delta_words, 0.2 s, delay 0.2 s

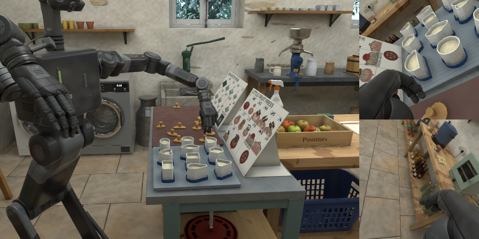R -278 224 629, 0 100 0, 89 0 -45, 96, tips 15 -12 123, 21 106 124, 4 106 125, -13 107 122, -28 104 102. L 127 511 1384, 0 100 -1, -24 1 97, 33, tips 15 -23 124, 24 -70 125, 6 -71 126, -10 -40 66, -22 -39 60. Base. Camera 587, 0 32 95, 100 0 0

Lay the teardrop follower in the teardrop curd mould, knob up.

R right 0 L down 1 near 2 tipaway 0 close 1t500500500i500499500m500500500r500500500l500500500 B500500500
